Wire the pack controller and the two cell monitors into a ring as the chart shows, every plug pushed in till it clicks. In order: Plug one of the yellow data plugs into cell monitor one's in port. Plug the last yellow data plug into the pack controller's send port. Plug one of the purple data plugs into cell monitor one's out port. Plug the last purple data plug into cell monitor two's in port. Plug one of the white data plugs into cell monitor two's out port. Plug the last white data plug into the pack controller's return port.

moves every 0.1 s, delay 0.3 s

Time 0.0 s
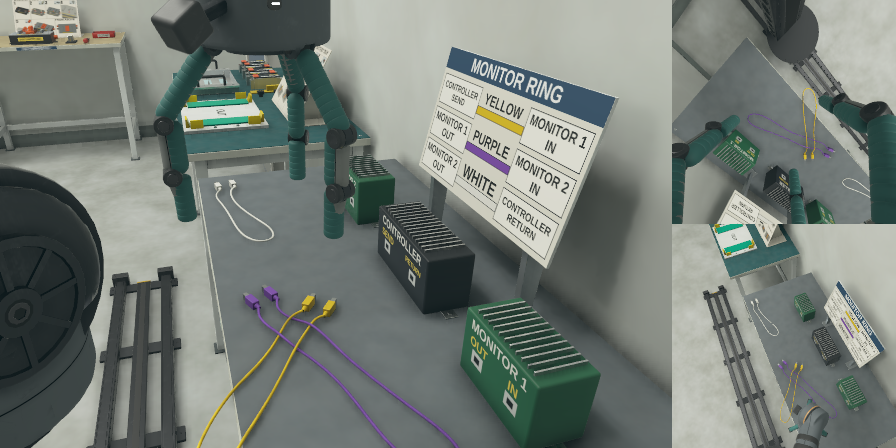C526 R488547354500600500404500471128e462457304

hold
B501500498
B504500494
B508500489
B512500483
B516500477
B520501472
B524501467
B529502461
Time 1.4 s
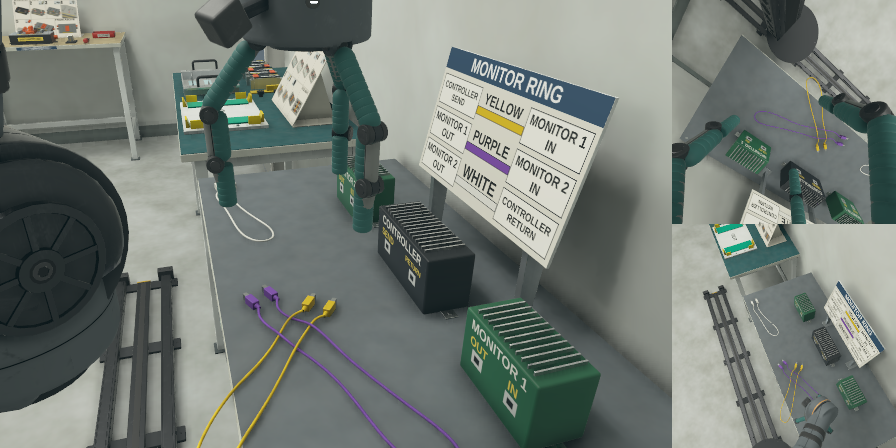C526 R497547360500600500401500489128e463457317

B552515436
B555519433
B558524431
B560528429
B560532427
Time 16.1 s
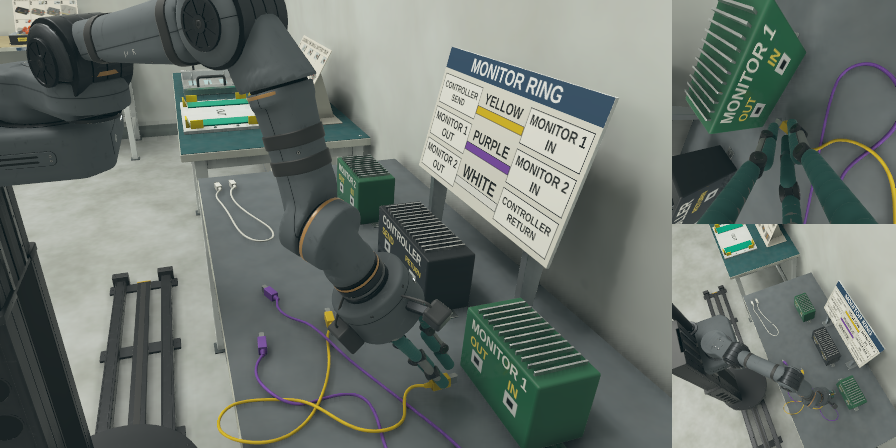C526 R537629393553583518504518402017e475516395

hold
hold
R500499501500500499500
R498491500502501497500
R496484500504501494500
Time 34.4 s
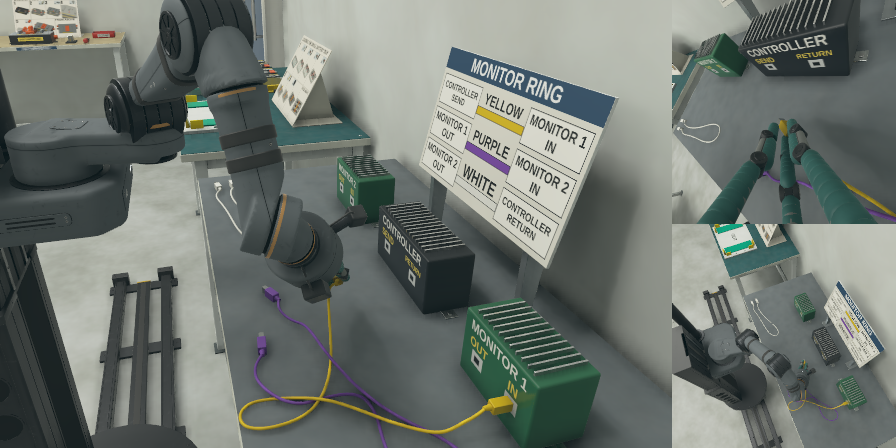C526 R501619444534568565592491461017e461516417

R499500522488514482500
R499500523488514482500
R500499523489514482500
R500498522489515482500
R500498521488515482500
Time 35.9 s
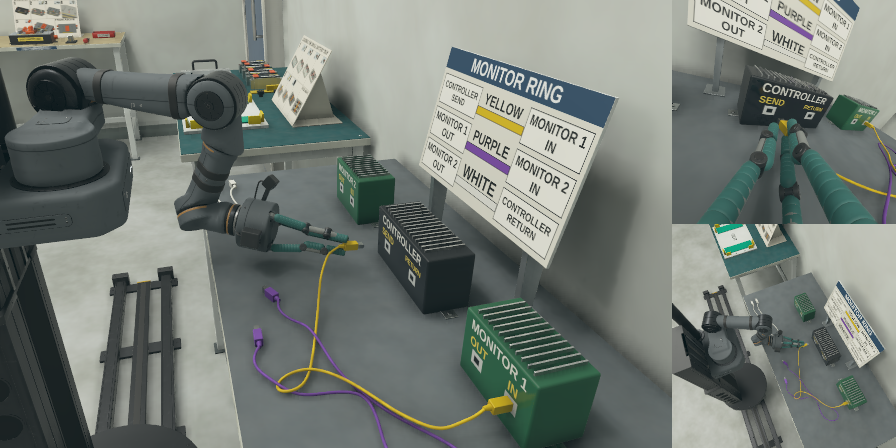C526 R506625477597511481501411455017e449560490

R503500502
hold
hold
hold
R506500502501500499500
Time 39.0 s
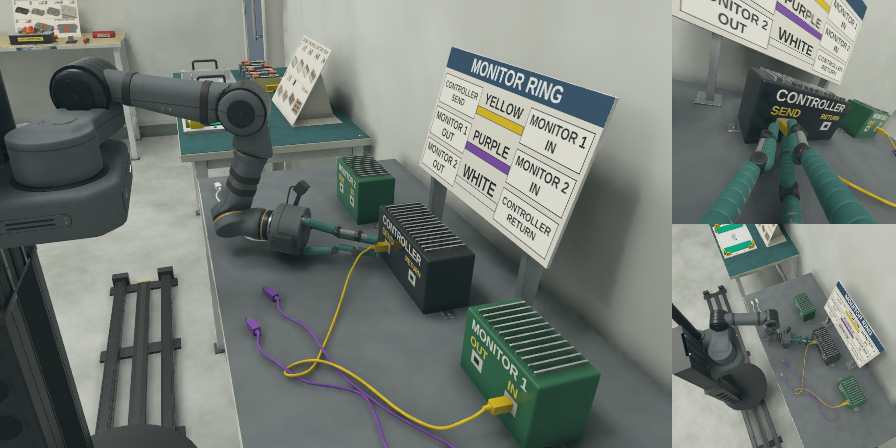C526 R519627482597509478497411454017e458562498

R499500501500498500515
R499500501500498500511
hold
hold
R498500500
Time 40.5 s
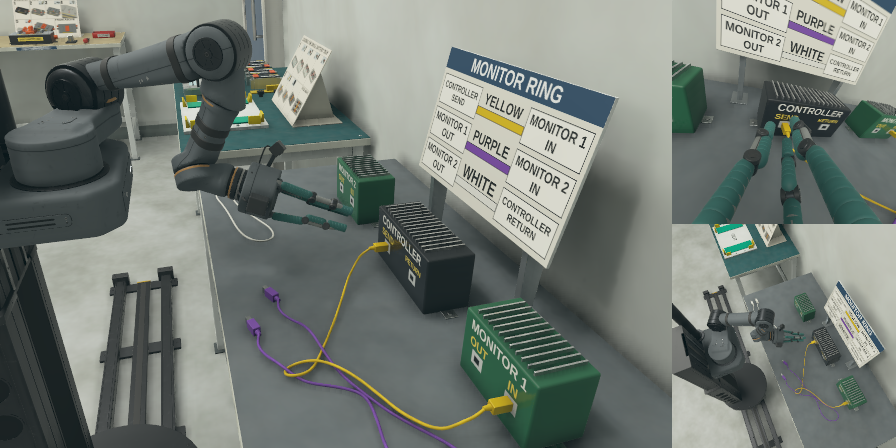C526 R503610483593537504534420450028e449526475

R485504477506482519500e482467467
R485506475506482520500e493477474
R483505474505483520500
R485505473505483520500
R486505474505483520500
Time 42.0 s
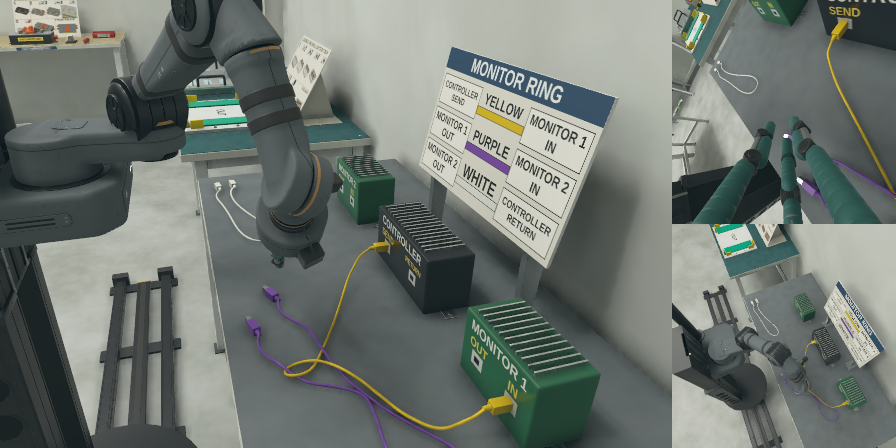C526 R478613446478569569597516515028e468515421

R488517493505487515500
R490520499504489512500
R492519503503492509500
R496512503501495505500
R499504501
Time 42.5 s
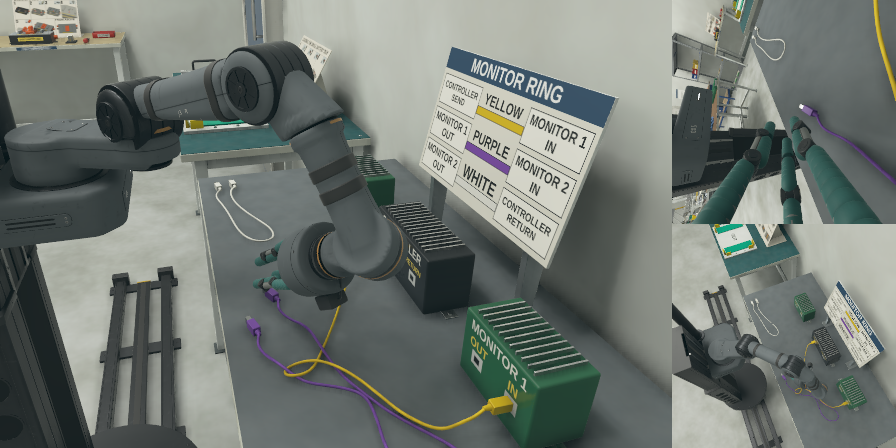C526 R471619440441550563581541542028e483537415

hold
hold
R505504507
R509509515
R510513518
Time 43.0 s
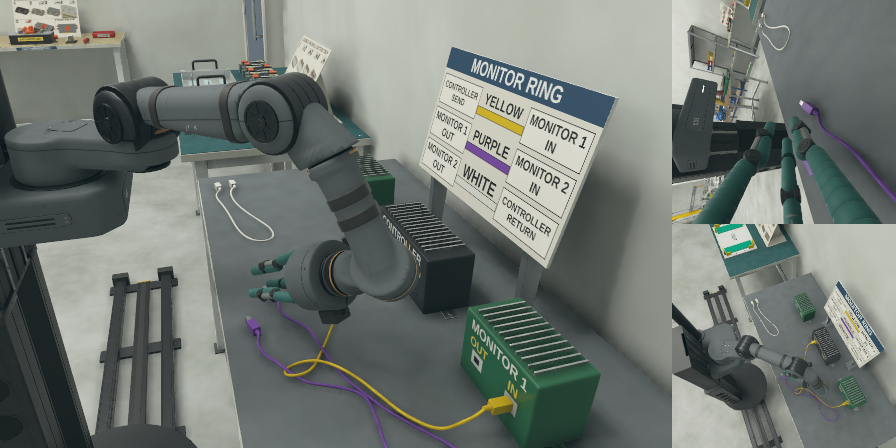C526 R470622440436547561577544546028e485543415

R510515516
R506516511501500499500
R502516505
R500511502
hold
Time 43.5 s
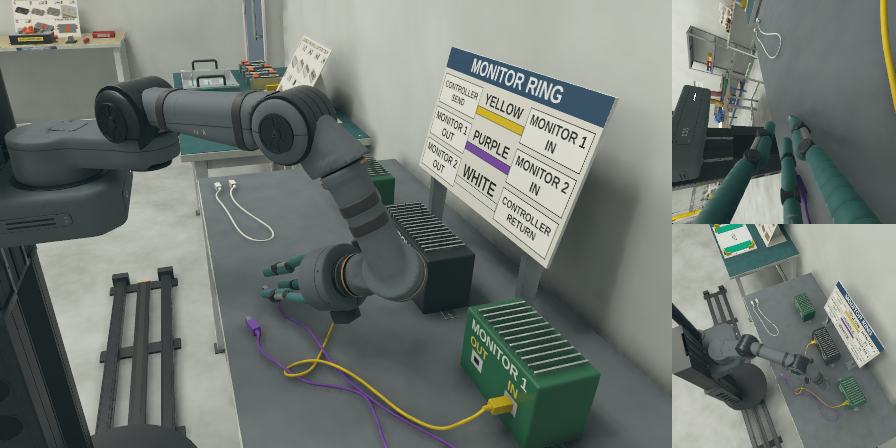C526 R475630448436547561577544547028e488550421

R500501500
hold
hold
R500500500500500500472
hold
hold
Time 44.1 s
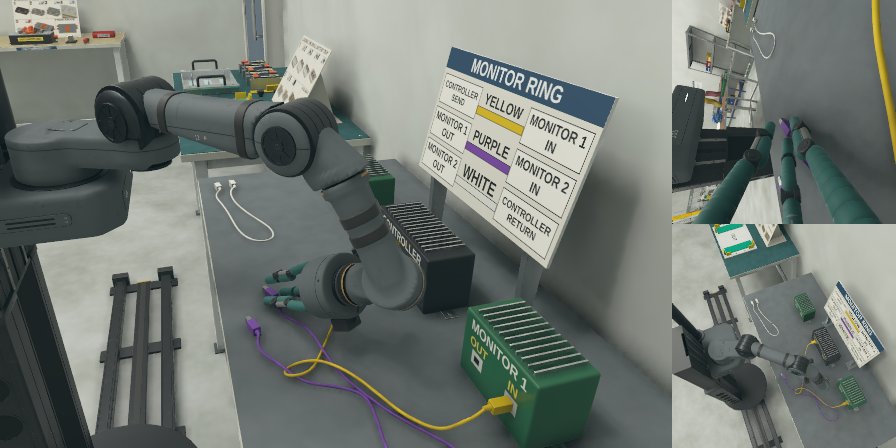C526 R475632449437547561577543547028e489552421

hold
hold
hold
hold
hold
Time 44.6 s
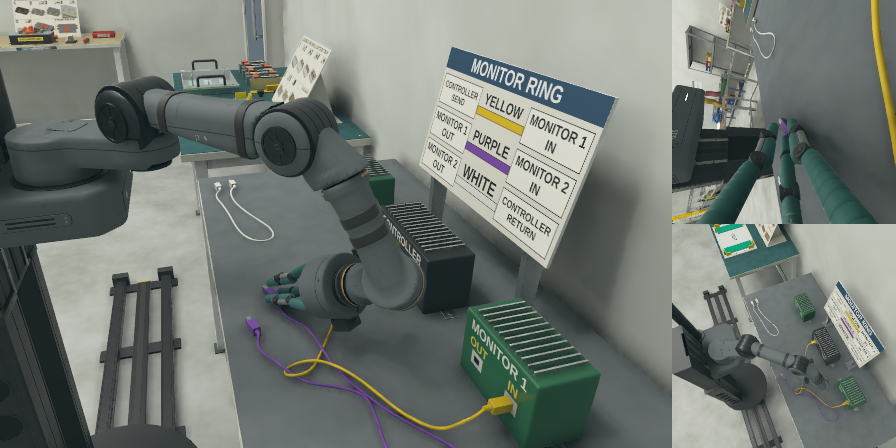C526 R475632449436547561577543547017e489552421

hold
hold
R501490500499502497500
R502479500498505494500
R503472498497508491500
R505471495496510489500
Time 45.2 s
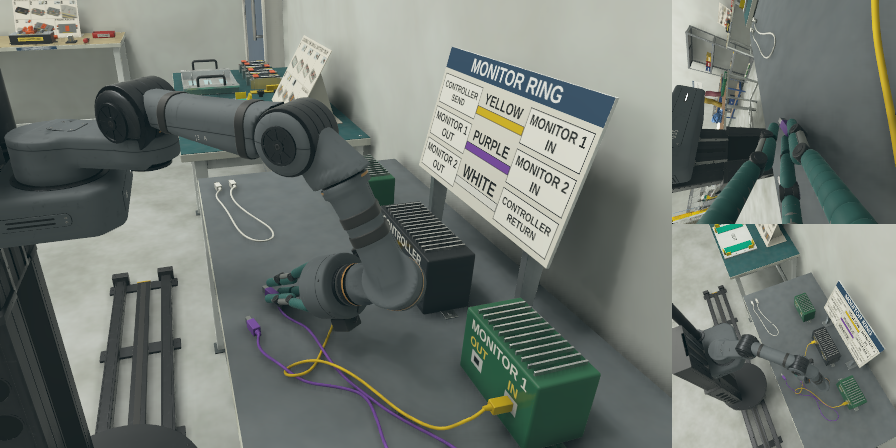C526 R475631449438548562578542545017e488549421

R511478489496513486500
R516487484495514484500
R519495479495515483500
R521500478495515482500
R522501478495516482500
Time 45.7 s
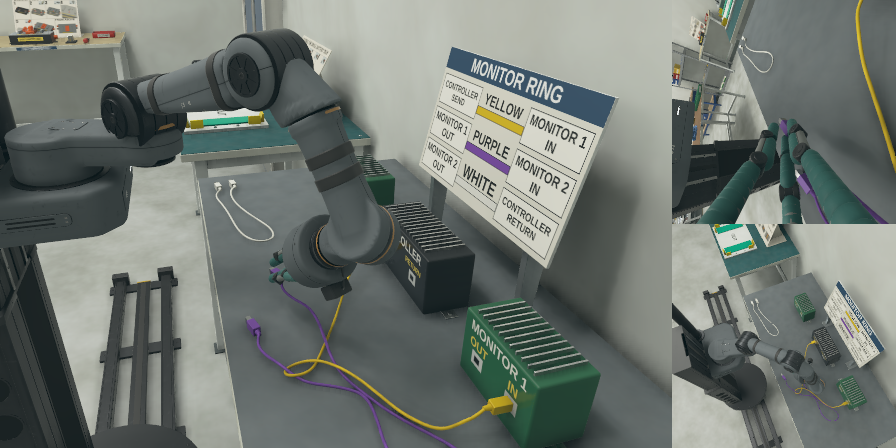C526 R479619446462564567593526527017e476525418

R522501477494516482500
R521501477494516481500
R521501477494516481500
R521500476494516482500
R521500476494516482500
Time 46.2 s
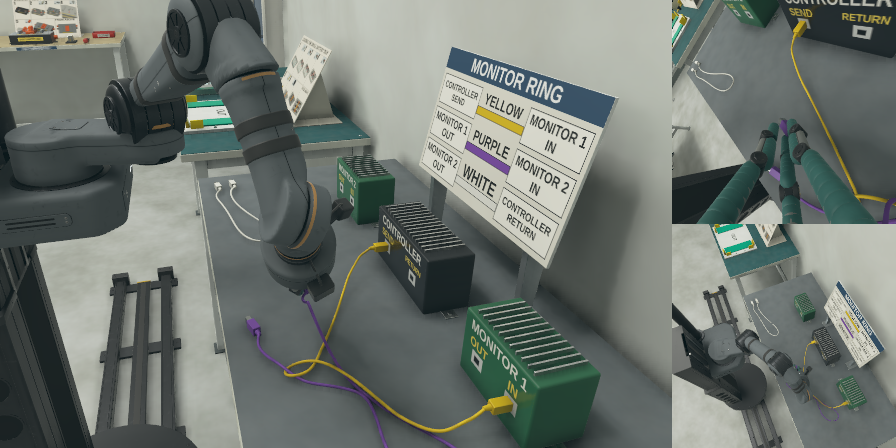C526 R491619433507576565600494497017e461516413

R521499476494516482500
R521499476494516482500
R521499476494516482500
R521500476494516481500
R521500476494516481500
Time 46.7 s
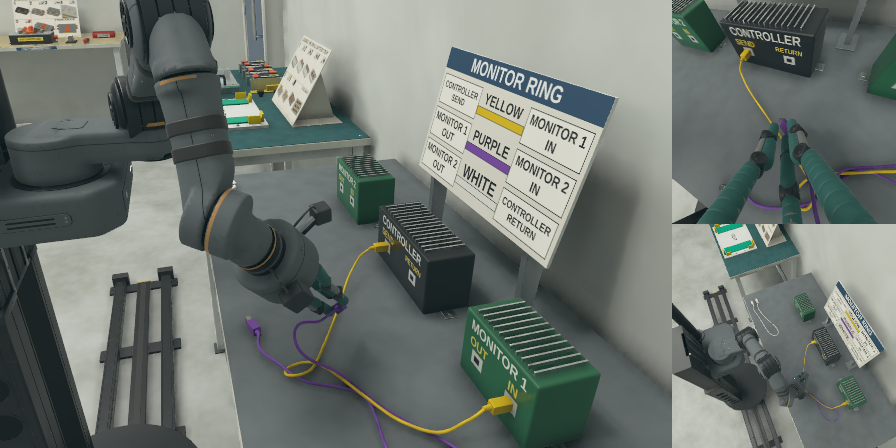C526 R502619420551571548586459470017e450516412

R520499476494516481500
R520498476494516482500
R521498475494517482500
R521498475494517481500
R521500477494516481500
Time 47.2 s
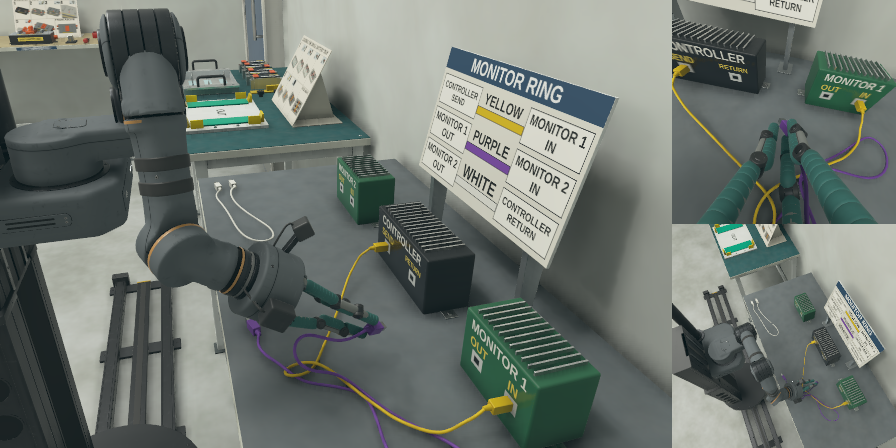C526 R513619407583551521555430455017e444528412

R522505482494515482500
R523511488495514485500
R523515498496510489500
R523516505498507492500
R522512507499504495500
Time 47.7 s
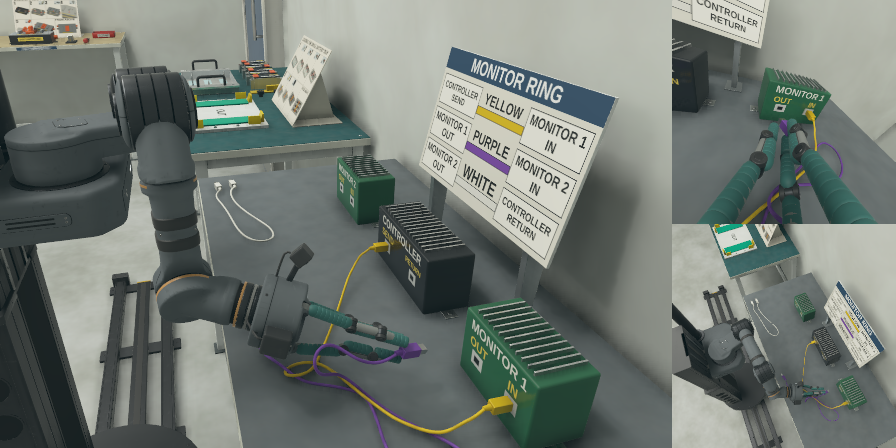C526 R525620395597521490515413453017e448550416

R520506507
R513502506500500499500
hold
hold
hold
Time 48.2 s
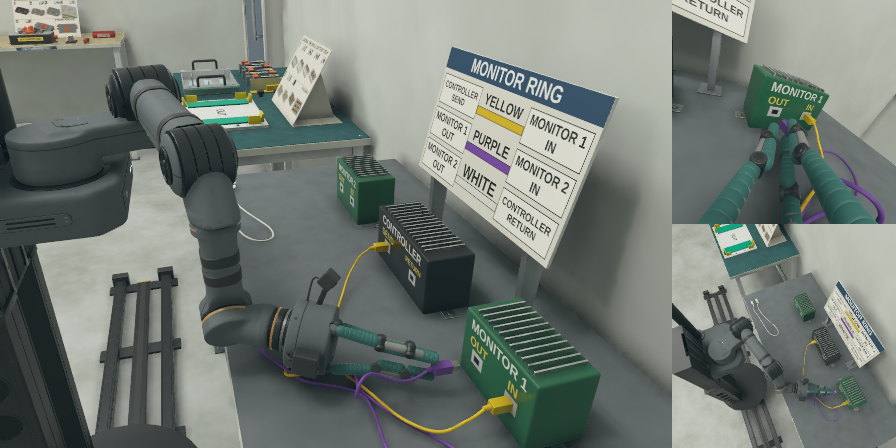C526 R536626396598511481501411455017e456561422

hold
R505501502500501500500
R510502504499502500500
R510502504499502500500
R508500502
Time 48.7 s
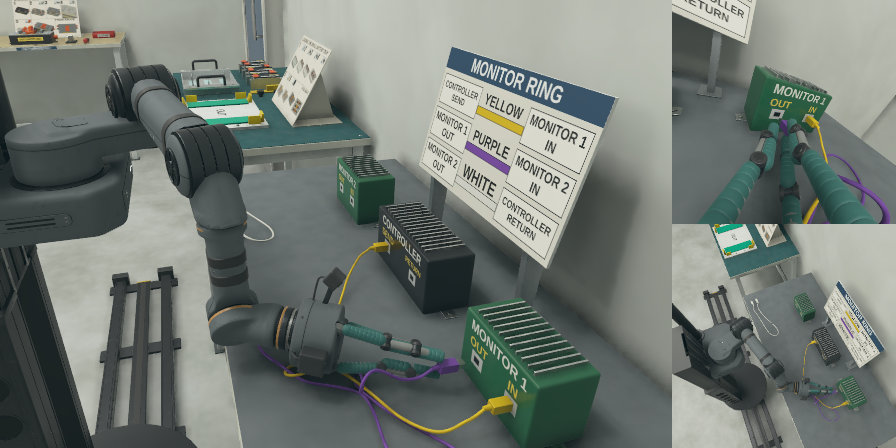C526 R537626397597511480501411455017e457561423

R504499501
hold
hold
R501500500
R503500500
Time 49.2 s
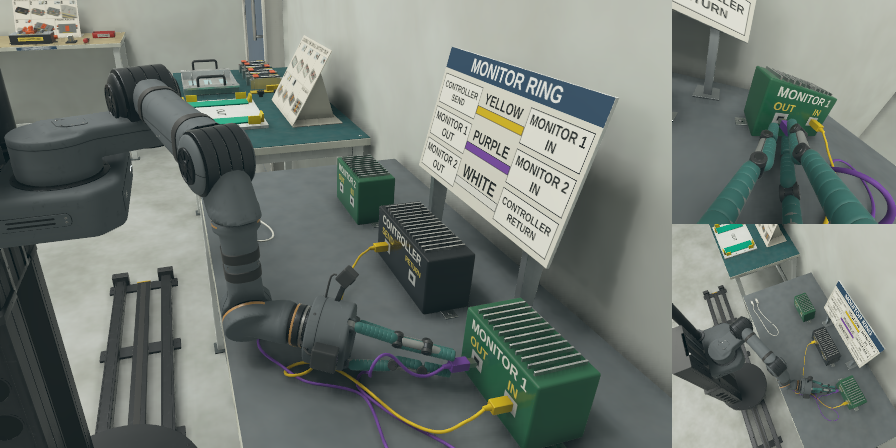C526 R540627398597510479500410456017e460562425

R504500501
R505500502
R507500502
R507501502500500499500
R507501502
R508501502
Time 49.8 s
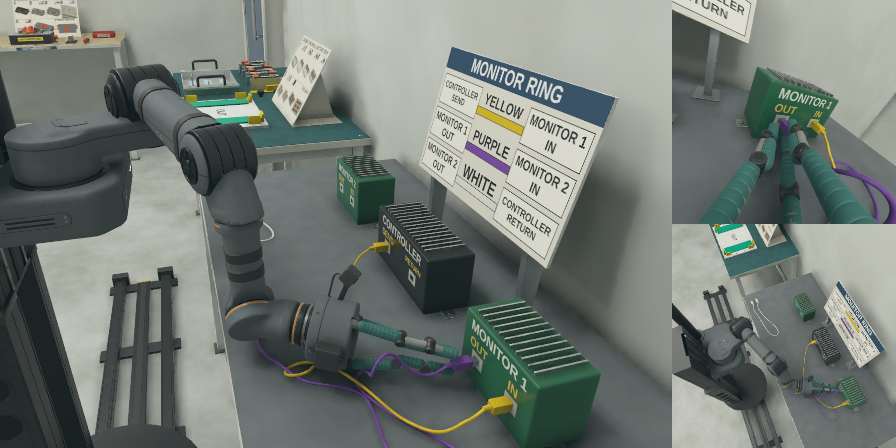C526 R542627398597510478500410456017e461562426

R509501503
R510501504
R512501505
R514501506
R513501506
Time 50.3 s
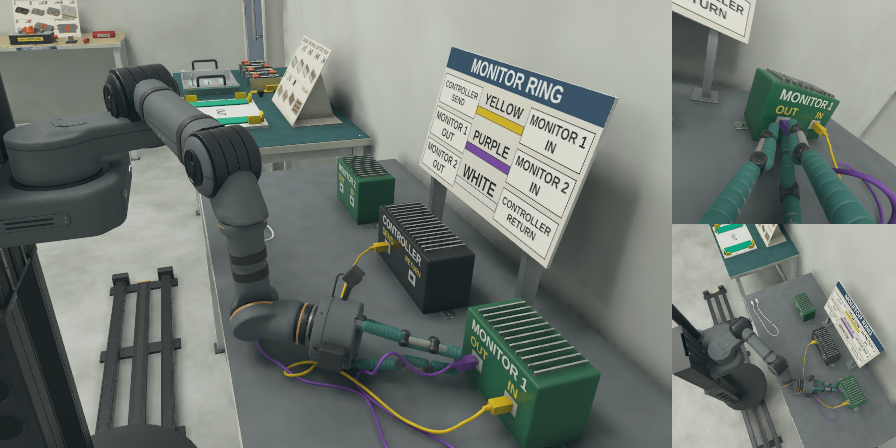C526 R543627399597509477498410456017e462563427

R501501500500499500500
hold
hold
R502501501500499501500
hold
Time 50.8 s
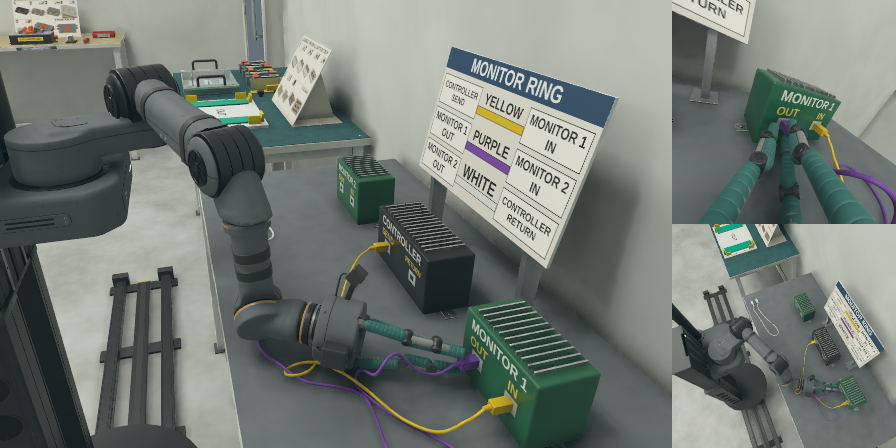C526 R544627399597508477497410456017e463564427

hold
R500500502500499501500
R499500502500499501515
R499500502500499501511
R499499500500499500500
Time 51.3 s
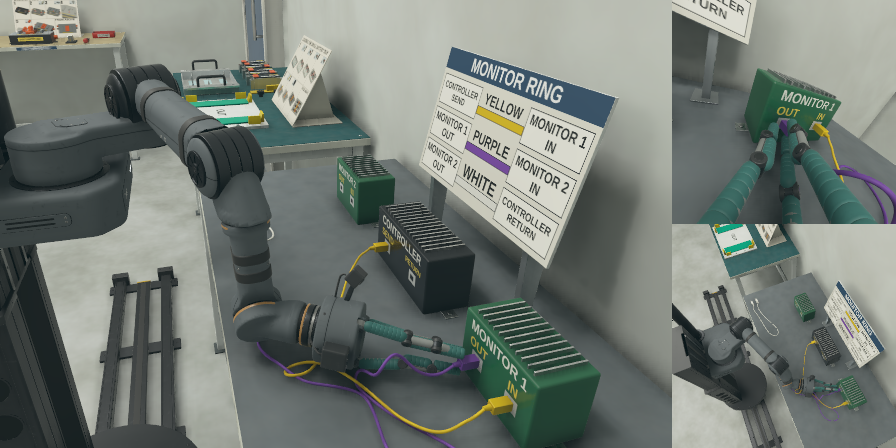C526 R544627399597509478498410456017e463563427

hold
R498500499
R490498502
R481493505500499501500
R476483506502496504500
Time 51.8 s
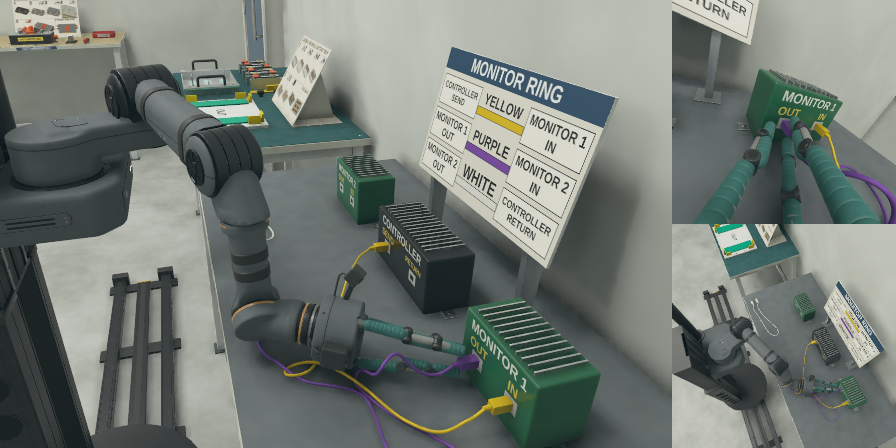C526 R543627399597509479499410456028e462563426

R475473506504493508500
R477467506505488513500
R479467507507485516500
R477477506508484518500
R474490507508483519500
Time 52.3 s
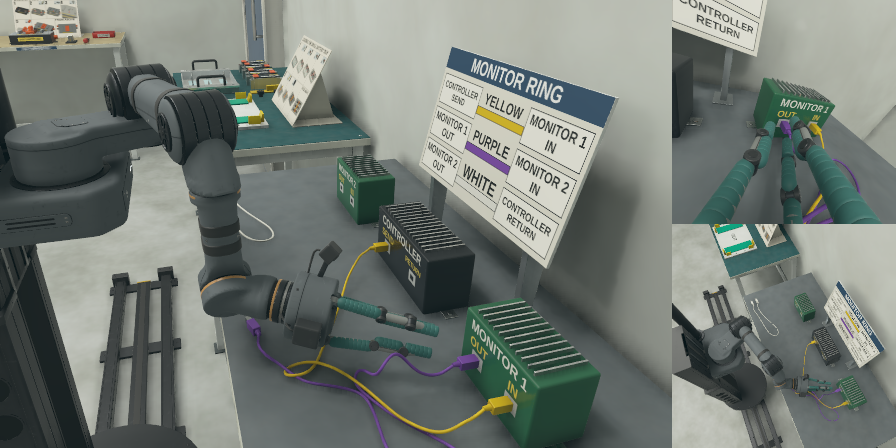C526 R531616403597522489515413452028e453542422

R472499506507483519500
R472502506507483519500
R471503505508484519500
R470504504508484519500
R470504505508483518500
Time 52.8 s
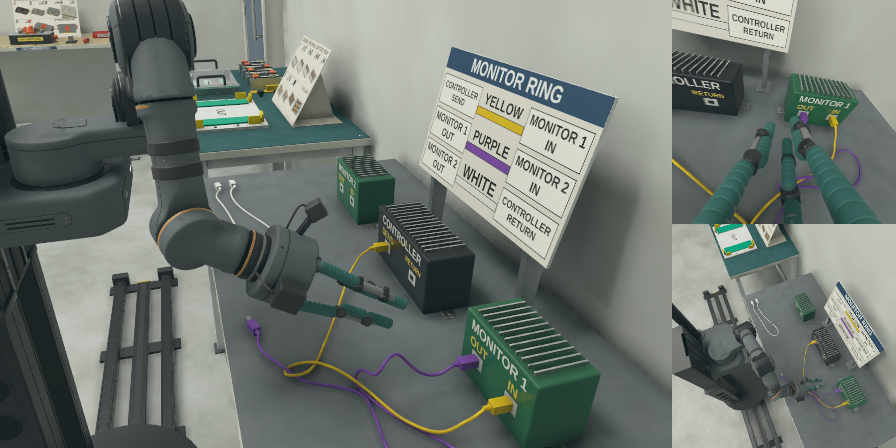C526 R517610406582553522557433452028e447518415

R470504505508483519500
R470504505507484519500
R469503504507484519500
R469502505508484519500
R469502504508484519500
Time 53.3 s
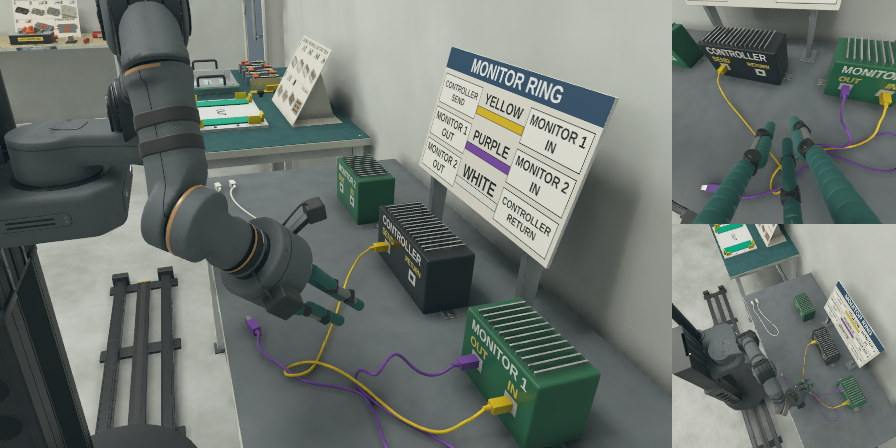C526 R501612409548572550587464467028e450512405

R469502504508484519500
R470502505508484519500
R470502505507484519500
R470502504507484519500
R471503504508484519500
